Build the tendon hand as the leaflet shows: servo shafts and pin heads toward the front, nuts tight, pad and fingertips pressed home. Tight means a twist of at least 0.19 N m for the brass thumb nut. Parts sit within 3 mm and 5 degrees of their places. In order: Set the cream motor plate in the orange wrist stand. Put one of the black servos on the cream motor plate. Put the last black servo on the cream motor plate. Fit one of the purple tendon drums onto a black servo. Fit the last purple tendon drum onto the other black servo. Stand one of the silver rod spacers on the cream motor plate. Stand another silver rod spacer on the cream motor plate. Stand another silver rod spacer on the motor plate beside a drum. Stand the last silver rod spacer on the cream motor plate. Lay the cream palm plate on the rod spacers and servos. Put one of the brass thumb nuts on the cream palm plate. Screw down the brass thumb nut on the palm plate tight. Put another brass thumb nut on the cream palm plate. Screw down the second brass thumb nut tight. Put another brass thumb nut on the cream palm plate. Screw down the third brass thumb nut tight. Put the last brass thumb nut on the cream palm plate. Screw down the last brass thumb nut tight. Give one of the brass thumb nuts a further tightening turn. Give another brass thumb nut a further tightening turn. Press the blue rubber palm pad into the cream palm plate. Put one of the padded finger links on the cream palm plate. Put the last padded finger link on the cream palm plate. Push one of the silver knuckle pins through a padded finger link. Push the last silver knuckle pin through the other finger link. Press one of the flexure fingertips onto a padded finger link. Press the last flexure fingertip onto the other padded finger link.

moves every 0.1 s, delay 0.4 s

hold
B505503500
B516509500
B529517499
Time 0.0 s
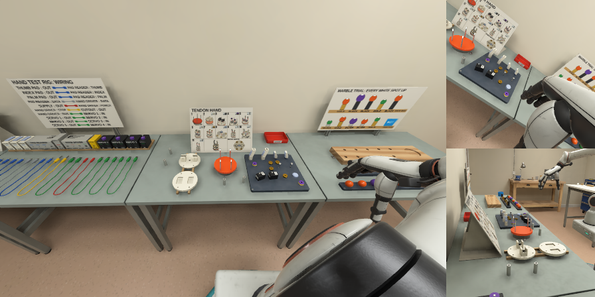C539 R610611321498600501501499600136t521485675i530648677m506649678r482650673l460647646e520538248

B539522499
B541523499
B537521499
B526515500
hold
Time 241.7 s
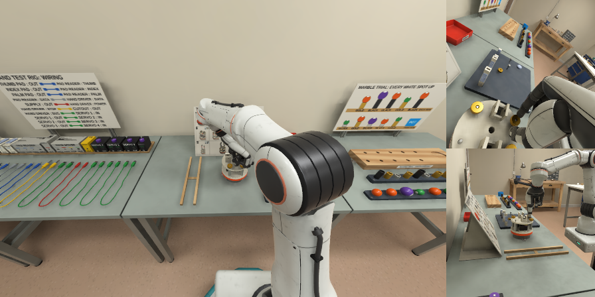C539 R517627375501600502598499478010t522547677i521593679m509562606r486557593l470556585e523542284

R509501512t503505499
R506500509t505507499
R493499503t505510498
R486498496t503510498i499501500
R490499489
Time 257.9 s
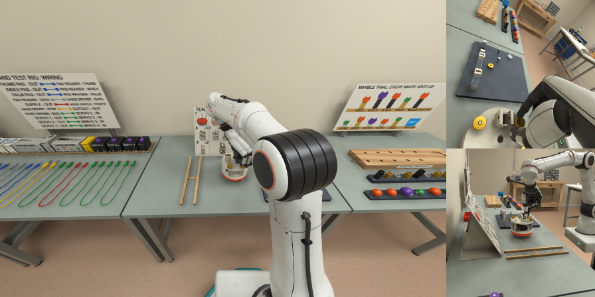C539 R519627380496600506588506453011t522547677i521594679m509562606r486557593l470556585e523545291

R507498499
hold
Rt500501500i500496499
R501499500i500498499
R501499501500500499500t500499499i499501499
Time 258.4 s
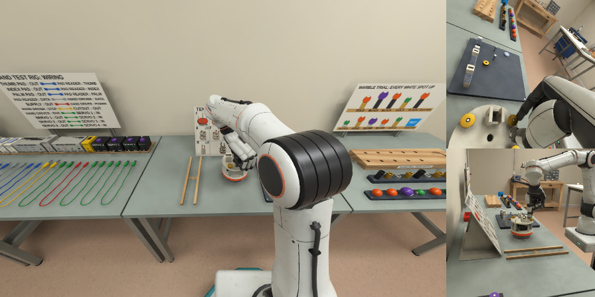C539 R519628375495600506588507452006t522545677i523582677m509562606r486557593l470556585e525543287

R502498505498500496500t499495499i498507500
R503497509497496493500t500494499i498508500
R502499507498477495500i498508501
R500500502499457498500t501499500
R500498498501448499500i499503501
R500498498501449500500i500502501
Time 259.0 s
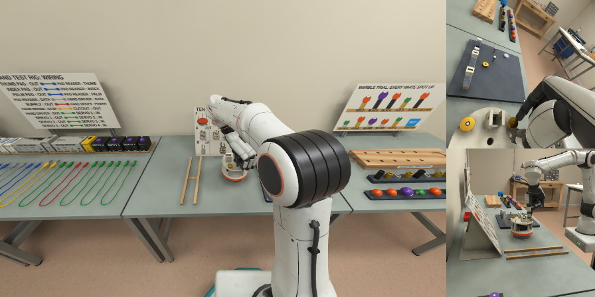C539 R520627376497600504588505452009t521543676i522585676m509562606r486557593l470556585e524544289

R500498498501468500500
hold
hold
R500499500501500500500
R501500499t500502501i500498500
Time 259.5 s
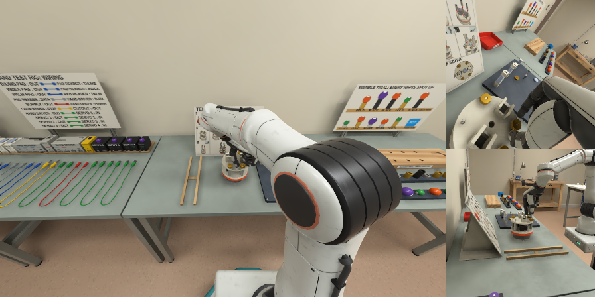C539 R521628377500600501596500528017t522539676i521593678m509562606r486557593l470556585e529538271

R501501499t500502500i500497499m500500499
R501502499t500508498i501490497m500500496r500500497l500500497
Rt500503499i500497499m500500499r499500500l500499500
Rt500506499i500495499m500499498r500500498l500500498
Rt501512497i501490497m500500495r500501496l500501497
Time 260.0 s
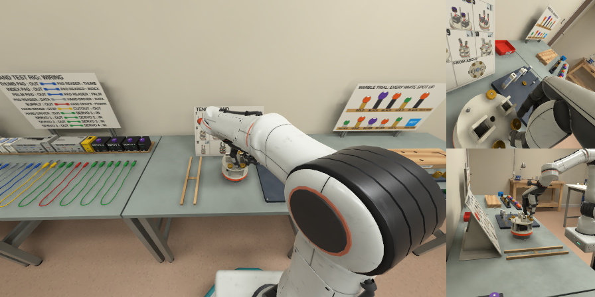C539 R521627377500600502595499532016t522540676i522593678m509562606r486557593l470556585e529538270

Rt501517495i502484495m500500495r500500496l501501496
R501500499501504501500m500500495r500500496l501501496
R501500499501523501500m500500496r500501496l501501497
R501500499500543500500t502516496m500500496r500501496l500501497
R501500500499552500500m500500496r500501496l500501497
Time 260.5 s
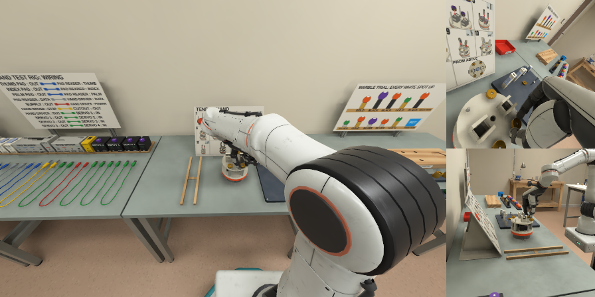C539 R521628377500600502595499532008t522545676i522586677m509562600r486557589l470556581e529538270

R501500500499551500500t505517496m500500496r499501496l500501497
R500501500499532500500t507517495m500500496r499501496l500501497
Rt508516495m500501496r499501497l500501497
R501501500499501501500
R501501500499500501500t509515496r500502499
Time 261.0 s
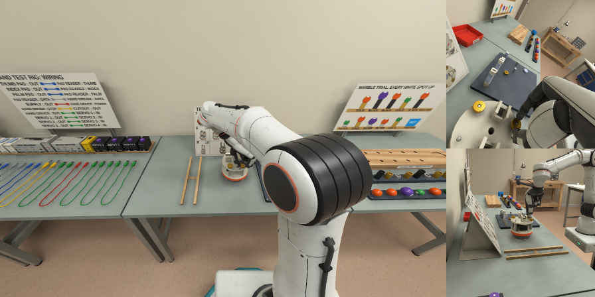C539 R521628377501600504595500469006t517546675i522585676m510562594r486558584l470558576e523544289

hold
hold
R502502501
R502503501500504500500
R502503501500523500500t509515496r500501499
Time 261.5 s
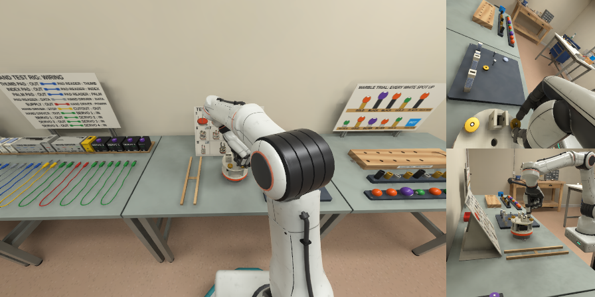C539 R520628377501600502588500452006t518547675i522585676m510563589r486560580l469559573e523546292

R502503501500539500500
R502503502500530500500
R503503501499512500500
Rt512515496
R503502501500500500500
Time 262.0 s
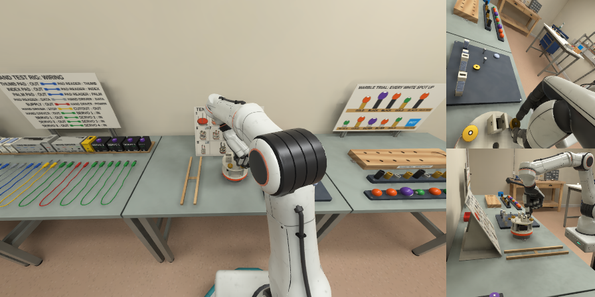C539 R520628378502600502575500434006t518547675i522585676m510563589r486561580l469559572e523547296

R503502501
hold
Rt509512497i501490497
Rt503504499i500497499
R504501501t500499500i500501500
